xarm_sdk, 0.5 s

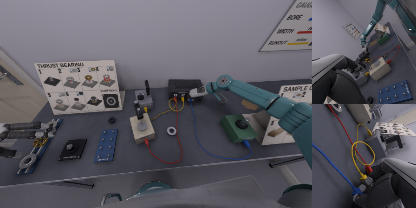R 568 -313 44, 38 -1 -93, 18 98 6, 3, tips 17 34 124, 16 58 125, 7 45 62. L 310 338 219, 12 -32 -94, -32 88 -34, 96, tips 15 12 123, 21 -106 124, 4 -106 125. Base. Camera 134 -12 539, 65 -10 -75, -16 -99 0
right.set_servo_cartesian([567.8, -312.7, 43.8, 176.3, 21.7, 168.2])
right.set_gripper_position(24)
right.move_thumb(16.9, 33.7, 123.8)
right.move_index(15.9, 57.9, 125.1)
right.move_middle(6.8, 44.9, 62.3)
left.set_servo_cartesian([309.8, 337.9, 218.9, -160.0, 0.2, -160.2])
left.set_gripper_position(850)
left.move_thumb(15.2, 12.0, 123.1)
left.move_index(21.2, -105.7, 124.2)
left.move_middle(4.1, -106.2, 125.3)
base.move(0.0, 0.0, 0.0)

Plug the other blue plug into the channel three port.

right.set_servo_cartesian([577.9, -316.9, 43.4, 176.2, 22.2, 169.4])
right.set_gripper_position(0)
right.move_thumb(18.2, 60.3, 112.4)
right.move_index(21.5, 30.0, 111.2)
right.move_middle(6.8, 44.9, 62.1)
left.set_servo_cartesian([310.6, 337.8, 218.9, -160.0, 0.2, -160.2])
base.move(0.1, 0.0, 0.0)
